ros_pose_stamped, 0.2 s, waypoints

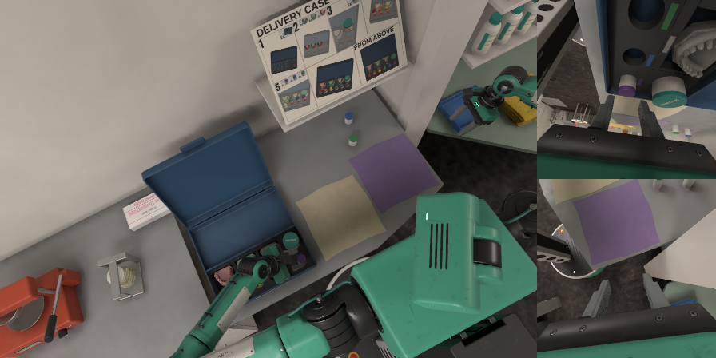R 422 -422 191, 7 42 -91, 98 -18 0, 52. L 299 245 81, 0 -64 -77, 100 0 0, 39. Base. Camera 56 272 1365, 39 -5 -92, -43 -89 -14
right_pose: {position: {x: 0.4218, y: -0.4224, z: 0.1911}, orientation: {x: -0.749, y: -0.627, z: -0.166, w: 0.140}}
right_gripper: {position: 0.0520}
left_pose: {position: {x: 0.2988, y: 0.2447, z: 0.0813}, orientation: {x: 0.667, y: 0.664, z: -0.239, w: 0.239}}
left_gripper: {position: 0.0391}
base: {forward: 0.0000, left: 0.0000, turn_left: 0.000}

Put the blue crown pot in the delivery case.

right_pose: {position: {x: 0.4220, y: -0.4226, z: 0.1909}, orientation: {x: -0.748, y: -0.627, z: -0.166, w: 0.141}}
left_pose: {position: {x: 0.3809, y: 0.1923, z: 0.1313}, orientation: {x: 0.631, y: 0.722, z: -0.188, w: 0.213}}
left_gripper: {position: 0.0471}
base: {forward: -0.0005, left: 0.0005, turn_left: 0.001}
